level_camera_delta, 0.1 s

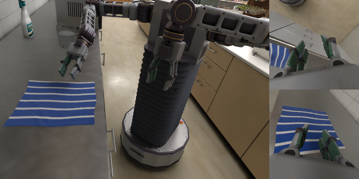R -251 420 717, -18 52 -83, -98 -3 20, 44. L 132 309 542, -7 99 -10, 83 0 -56, 55. Camera 1346, 7 55 83, 99 -13 0

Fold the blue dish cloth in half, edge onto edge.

R513500506504484501500 L470514491491501506500
